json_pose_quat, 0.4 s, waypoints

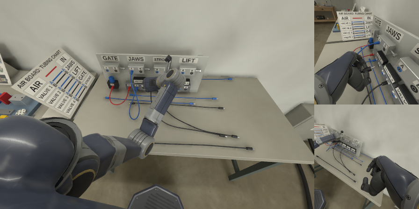R 381 -474 1271, 1 45 -90, 82 51 26, 10, tips 17 29 106, 18 64 108, 6 44 74, -10 40 66, -21 39 59. L 599 287 1034, 57 23 -79, 39 -92 0, 1, tips 17 -35 106, 19 -57 108, 6 -45 63, -10 -42 56, -22 -42 51. Base. Head 24 50. Camera 104 29 1514, 59 26 -77, 41 -91 0
{"right": {"position": [0.381, -0.474, 1.271], "rotation": [0.103, -0.451, -0.863, -0.204], "gripper": 0.010, "thumb": [0.017, 0.029, 0.106], "index": [0.018, 0.064, 0.108], "middle": [0.006, 0.044, 0.074], "ring": [-0.010, 0.040, 0.066], "little": [-0.021, 0.039, 0.059]}, "left": {"position": [0.599, 0.287, 1.034], "rotation": [0.062, -0.927, -0.186, -0.321], "gripper": 0.001, "thumb": [0.017, -0.035, 0.106], "index": [0.019, -0.057, 0.108], "middle": [0.006, -0.045, 0.063], "ring": [-0.010, -0.042, 0.056], "little": [-0.022, -0.042, 0.051]}, "base": [0.000, 0.000, 0.000], "head": [0.419, 0.872]}

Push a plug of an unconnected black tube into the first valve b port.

{"right": {"thumb": [0.017, 0.030, 0.106], "little": [-0.022, 0.040, 0.059]}, "left": {"position": [0.600, 0.358, 0.915], "rotation": [0.047, -0.951, -0.175, -0.252], "gripper": 0.000, "thumb": [0.021, -0.056, 0.093], "index": [0.023, -0.036, 0.093], "ring": [-0.010, -0.043, 0.056]}}
